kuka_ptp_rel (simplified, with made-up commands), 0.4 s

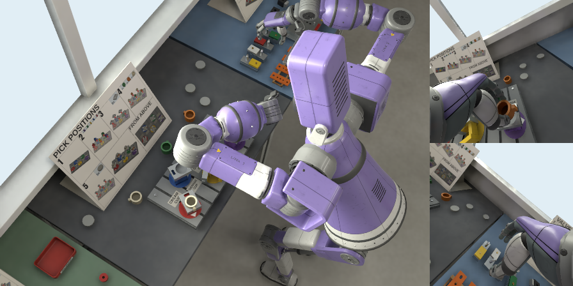R joints 109 97 -78 119 83 -55 15, 439 -392 183, 0 0 -100, 98 18 0, 63, tips 15 8 125, 23 86 125, 6 86 126, -10 40 66. L joints 129 13 -105 133 59 -95 138, 373 -37 139, 0 -12 -99, -97 -23 3, 31, tips 14 -23 124, 24 -69 125, 5 -69 125, -10 -43 56. Torso joints 394. Base. Camera 32 742 1623, 22 -40 -89, -85 -52 2

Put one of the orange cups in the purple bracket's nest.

R: PTP_REL {A1 -0.02, A2 0.08, A3 -0.05, A4 -0.07, A5 0.11, A6 0.11, A7 -0.17}
R: GRIP(62.9)
L: PTP_REL {A1 -0.54, A2 -0.53, A3 -0.67, A4 0.01, A5 -0.83, A6 -0.47, A7 1.12}
L: GRIP(16.1)
